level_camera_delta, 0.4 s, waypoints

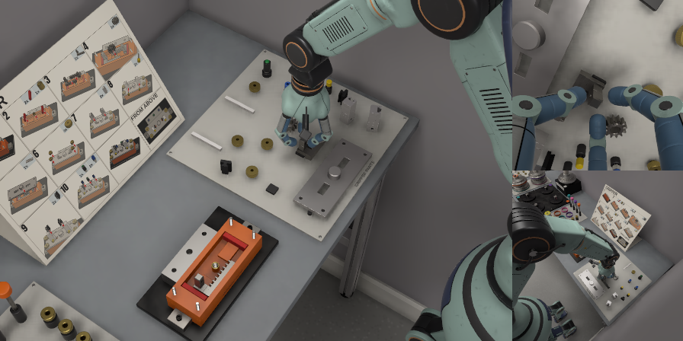R 95 1101 874, 0 100 0, -84 0 55, 26, tips 0 -21 146, 18 10 146, -18 11 147. Base. Camera 1153, 0 81 58, 100 0 0

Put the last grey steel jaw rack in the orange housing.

R500511499500500500499t500501500i499499500m500500500 B500500500
